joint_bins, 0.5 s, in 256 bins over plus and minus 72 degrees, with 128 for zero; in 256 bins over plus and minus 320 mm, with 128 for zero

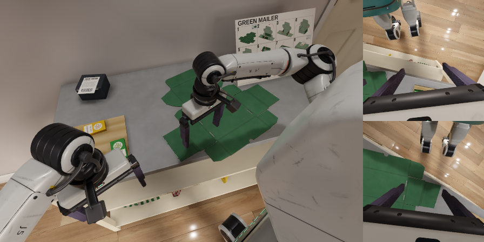R joints 115 32 -92 100 -67 97 -111, 424 -119 112, 0 0 -100, 0 100 0, 128. L joints 127 46 -100 107 -61 98 -118, 394 198 141, 0 0 -100, 0 100 0, 128. Torso joints 208. Base. Camera 181 142 624, 50 -37 -78, -62 -78 -3

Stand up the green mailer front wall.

128 128 128 128 128 128 128 255 128 128 128 128 128 128 128 255 128 133 127 102
